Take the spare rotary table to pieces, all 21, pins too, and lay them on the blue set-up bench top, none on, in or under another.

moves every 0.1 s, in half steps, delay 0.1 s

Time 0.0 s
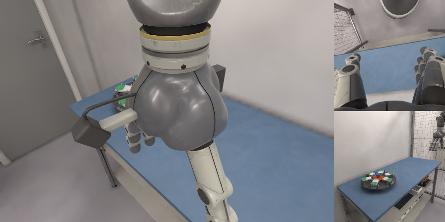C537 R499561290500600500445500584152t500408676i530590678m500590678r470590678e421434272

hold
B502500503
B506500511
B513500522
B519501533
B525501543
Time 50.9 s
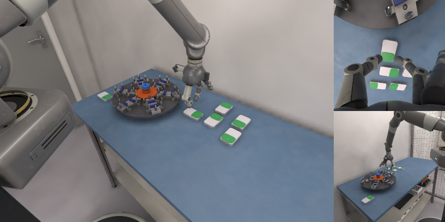C537 R522617424501600501556499583033t500469676i530623658m500526678r470624658e456480393

R458462560498466502500t500502501i500503498m500501501r500502498
R452482566498466502500t500502500i500501500m500497500r500501500
R452494566500468500500t500506499i500495504m500490498r500496503
R462500553500474500500t500501500i500500499m500502500r500501499
R471500539500480500500i500503497m500505501
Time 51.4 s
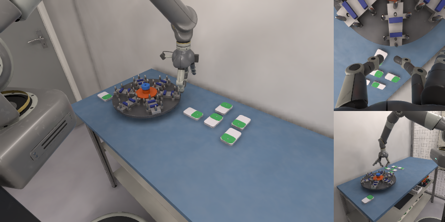C537 R511607439500600500526500597023t500473675i530623659m500520677r470622659e449476394

R485500521i500505496
Ri500505496
R500500500i500504496
Ri500502498
Ri500502498
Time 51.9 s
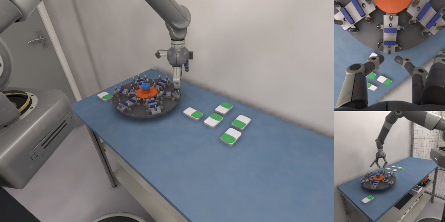C537 R507607445500600500517500598027t500474675i530623659m500524678r470625657e447477396

Ri500504496
R500502500t500503500i500503497m500496500
R500516500500498500500t500504500
R500532500m500496500
R500540500t500504500i500503497m500496500
R500538500t500504500m500496500e502524512
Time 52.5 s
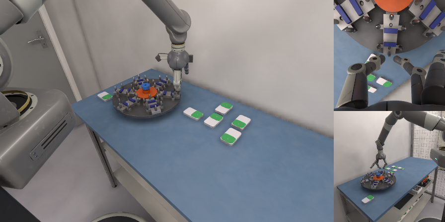C537 R507612445500600500517500599020t500477675i530622660m500521678r470625657e448479396

R500526500t500504500m500496500
R498514500t500504500m500495500
R500508500t500504500m500496500
R500508500t500504500m500495500
Rt500502499m500495498
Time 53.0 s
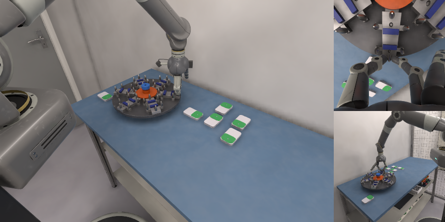C537 R507618445500600500517500599009t500482676i530621660m500515678r470625657e449483398

Rt500510496i500500499m500483492r500496503
Rt500518492i500497503m500471485r500493506
Rt500521490i500494505m500469483r500493506
Rt500521490i500494505m500468483r500492506
Ri500493505r500492506
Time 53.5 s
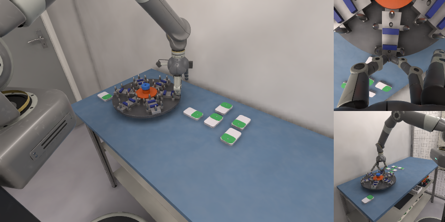C537 R507618445500600500517500599005t500484675i530616665m500513677r470618663e449484398

Ri500494504r500492506
Ri500495503r500492505
R500498500i500495503r500492505
R500496500i500495503r500493504
R500492500i500494503r500493504
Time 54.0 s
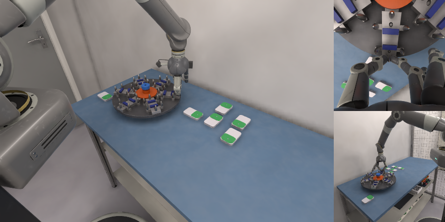C537 R507618445500600500517500599005t500484675i530607671m500513677r470605671e449484398

R500490500
R500488500i500496502r500496502
R500486498i500495502r500497501
R500484498
R500480500i500496502r500497501
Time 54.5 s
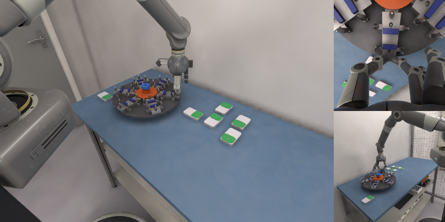C537 R507617445500600500517500599005t500484675i530598675m500513677r470598675e449483398

R500472496500500502500
R498470490502500506500
R497470464504498512500
R494472432507494518500
R493482406509492524500
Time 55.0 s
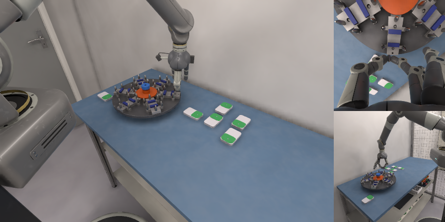C537 R506609440494600503515498599005t500484675i530596676m500513677r470596676e450476394

R492494394509492528500
R490502390509492530500e566476434
R490502390509492530500e564486436
R488502390509492530500e564494436
R488504390509490530500
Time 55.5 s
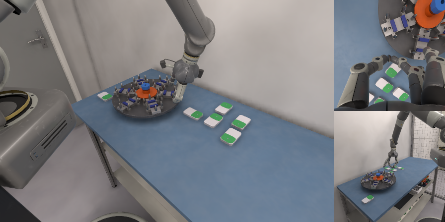C537 R503607411469595510508492599005t500484675i530596676m500513677r470596676e467466375

R490512390507490530500
R490524396507490530500
R493552416507488530500
R496580436505488530500
R499590464505490528500
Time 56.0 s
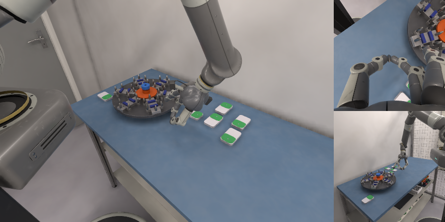C537 R499616384444582513501485599005t500484675i530596676m500513677r470596676e485473360

R500584486505492522500
R500562494500496512500
R498538498e510540508
R498520500e500514508
R500510500e500506504
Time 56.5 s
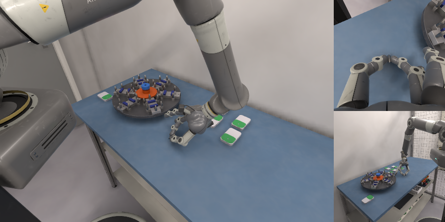C537 R499633381432573511498483599005t500484675i530596676m500513677r470596676e498497358

hold
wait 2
Rt500515494i500499500m500475488r500499500
R500498500t500505498m500491497
Rt500499500i500501500m500501500r500501500
Rt500498500i500501500m500502500r500501500
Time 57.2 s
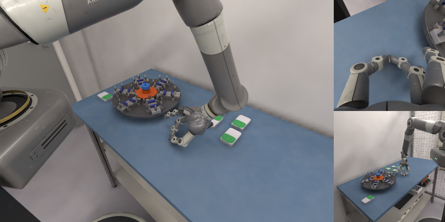C537 R499634381433573511498483599006t500484675i530595676m500513678r470595676e498497359

Rt500497500m500503500
R500496500t500496500m500503500
R500480500t500491500i500514492m500508499r500514492
R500458500500498498500t500493501i500517490m500507500r500517490
R498434504500494494500i500516490m500506500r500516490
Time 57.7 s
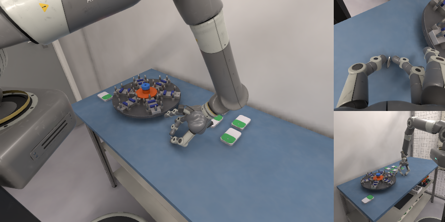C537 R499632381433573511498483599017t500478675i530599675m500519678r470599674e497496359

R496416510498488488500i500515489r500514490
R495408526497482484500i500512490r500511492
R494408546497480482500i500509493r500509493
R493432572497480482500i500505496r500505496
R491460594499480482500e442474550
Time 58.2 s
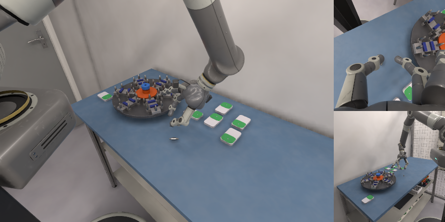C537 R498609386442581503484485598027t500474676i530622659m500524678r470622660e484473362

R492482606499480482500r500502499e450496558
R490494608499480482500e458506556
R490498606501480482500e460512553
R490500606503480482500e460516551
R490500608505480482500r500501499
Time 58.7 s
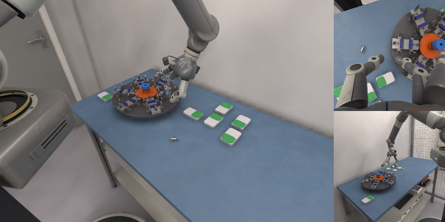C537 R496604417459591492462491592027t500474676i530624657m500525678r470624658e469473379

R490500606505480482500
R490500604507480482500r500502498
R490498606507480480500
R490498606507480480500
R492500606509480482500
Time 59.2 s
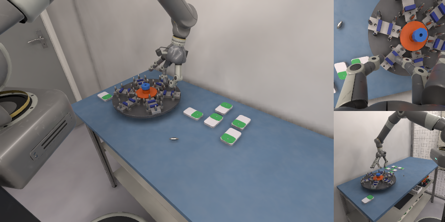C537 R494604444476597490445494583027t500474676i530624657m500525678r470623659e461478389

R494500604511480484500
R494500602511480484500
R491504598511480484500
R491508590509482484500
R496516566510486488500
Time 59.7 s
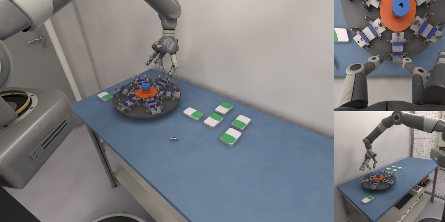C537 R492604474493600495429498570027t500474676i530624657m500525678r470623659e453492400

R499522542508490492500
R501514520506494496500
hold
R502500500
hold
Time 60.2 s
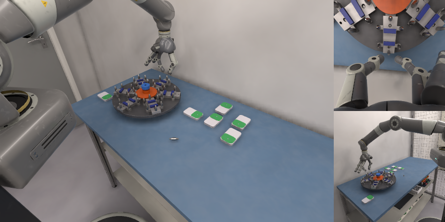C537 R492607485500600500423500564027t500474676i530624657m500525678r470623659e451499404

hold
hold
R500516498t500504500m500496500r500502498
R502534498t500505500m500495500
R502542500t500505500
